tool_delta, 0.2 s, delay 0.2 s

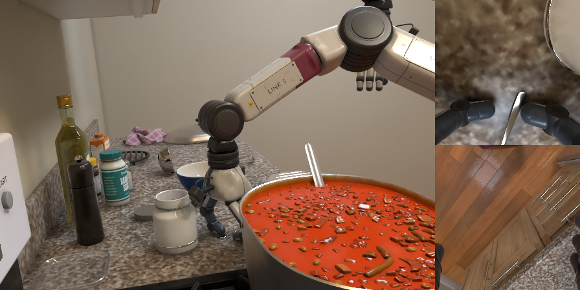R 410 100 1066, 0 100 0, -57 0 -82, 126, tips 0 -75 145, 23 74 147, 0 74 147, -23 74 147. L -4 350 736, 0 100 0, -73 0 68, 22, tips 0 21 130, 23 -103 129, 0 -19 131, -23 -103 129. Camera 351, -2 22 98, 100 8 0

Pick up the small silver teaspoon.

R500500500 L502490500501499511501t500500499i500500500m500499500r500500500
